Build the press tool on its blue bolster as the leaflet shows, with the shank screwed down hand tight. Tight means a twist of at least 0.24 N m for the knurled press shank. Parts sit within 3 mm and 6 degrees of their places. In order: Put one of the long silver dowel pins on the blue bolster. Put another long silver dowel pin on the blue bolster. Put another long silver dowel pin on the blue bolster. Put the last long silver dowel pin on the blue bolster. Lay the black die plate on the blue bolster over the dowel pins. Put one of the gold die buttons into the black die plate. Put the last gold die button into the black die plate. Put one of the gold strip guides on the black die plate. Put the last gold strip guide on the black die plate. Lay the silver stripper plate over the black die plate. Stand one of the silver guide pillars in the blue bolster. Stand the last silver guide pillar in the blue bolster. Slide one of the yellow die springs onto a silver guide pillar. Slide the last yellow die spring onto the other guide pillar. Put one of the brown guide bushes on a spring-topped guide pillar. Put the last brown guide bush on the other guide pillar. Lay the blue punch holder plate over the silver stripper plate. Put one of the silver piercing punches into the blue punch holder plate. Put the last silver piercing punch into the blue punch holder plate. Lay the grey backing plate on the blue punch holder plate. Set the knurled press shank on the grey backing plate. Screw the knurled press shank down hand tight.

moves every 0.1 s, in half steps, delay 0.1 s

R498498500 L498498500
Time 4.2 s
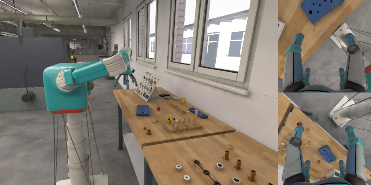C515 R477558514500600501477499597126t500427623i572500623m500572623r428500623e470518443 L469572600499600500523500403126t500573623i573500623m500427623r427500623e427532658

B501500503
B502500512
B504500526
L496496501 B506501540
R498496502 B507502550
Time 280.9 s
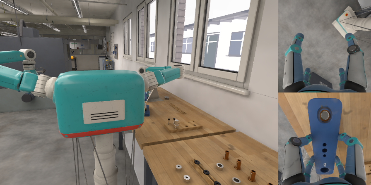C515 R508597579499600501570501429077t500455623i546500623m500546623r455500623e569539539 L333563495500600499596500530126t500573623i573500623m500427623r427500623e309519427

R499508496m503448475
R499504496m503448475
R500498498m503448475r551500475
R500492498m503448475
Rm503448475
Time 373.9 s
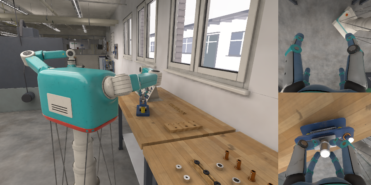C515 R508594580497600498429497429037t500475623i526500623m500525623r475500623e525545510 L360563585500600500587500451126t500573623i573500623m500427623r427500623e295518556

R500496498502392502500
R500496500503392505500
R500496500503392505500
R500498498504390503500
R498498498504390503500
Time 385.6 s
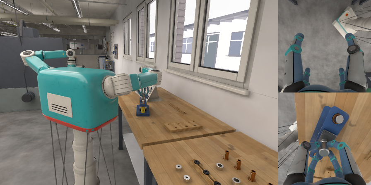C515 R508594580497600498594502467023t500480623i517500624m500517624r482500624e525544510 L360563585500600500587500451126t500573623i573500623m500427623r427500623e295518556

Rt500507497i490500495m500491496r509500496
Rt500521489i471500481m500473482r527500483
R498498498t500531478i460500464m500461465r539500466
Rt500525484i466500473m500467474r533500475
R498496498500522500500i467500474m500468475
R496494497498562498500t500527481i464500470m500465471r536500471
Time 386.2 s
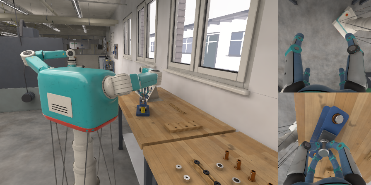C515 R508594580497600498589502455018t500483622i515500622m500514622r483500622e525544510 L361563585500600500587500451126t500573623i573500623m500427623r427500623e295518556

R496494497498592498500t500530478i461500465m500462466r539500466
R498496498498600498500t500532474i459500459m500460460r541500460e502508498
R498494498497600495500t500531477i461500464m500462464r540500464
R498494498497602495500i461500463m500461463r540500463
R498494500497602495500t500530477i461500464m500462464r540500464
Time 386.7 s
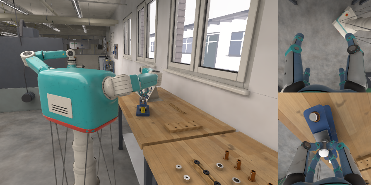C515 R508594580497600498525498403018t500483622i514500622m500514622r483500622e525545510 L361563586500600500587500451126t500573623i573500623m500427623r427500623e295519556

R498494500498600498500t500525483i466500473m500467473r535500473
R498494500498602498500t500528480i463500468m500464468r538500468
R498494500496602497500t500531477i460500463m500461463r540500463
R500494502497602495500t500532475i459500460m500460460r541500460
R500494502497602495500
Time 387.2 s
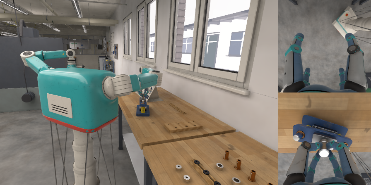C515 R508594580497600498429497430017t500484622i514500622m500514622r483500622e525545510 L360563585500600500587500451126t500573623i573500623m500427623r427500623e295519556

R500494500498584498500
R500494500498558498500
R502494500498538498500
R500494500498530500500
R500494500498530500500
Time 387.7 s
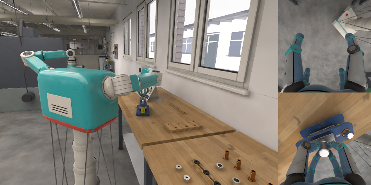C515 R507594580497600498406497467017t500483622i514500622m500514622r484500622e525545510 L360563585500600500587500451126t500573623i573500623m500427623r427500623e295519556

R502494500498530500500
R502494500498526500500
R500494500498518500500
R500494500500512500500
R502494500500510500500
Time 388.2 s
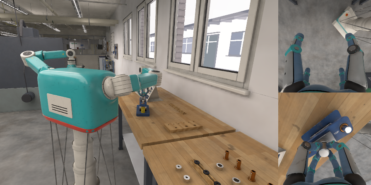C515 R507594580497600498401497488017t500483622i515500622m500514622r484500622e525545510 L360563585500600500587500451126t500573623i573500623m500427623r427500623e295519556

R502494500500510500500
R500494500498510500500
R500494500498510500500i459501460m499460461r541501462
R502494500500510500500
R502494500500510500500e498506502
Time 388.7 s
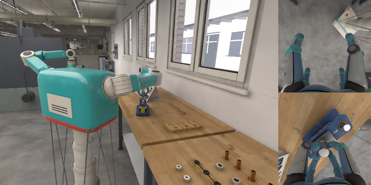C515 R507594580497600498400497496017t500483622i515500622m500514622r484500622e525545510 L360563585500600500587500451126t500573623i573500623m500427623r427500623e295519556

R502494500500510500500
R500494500500510500500
R498498498500500500500
hold
hold
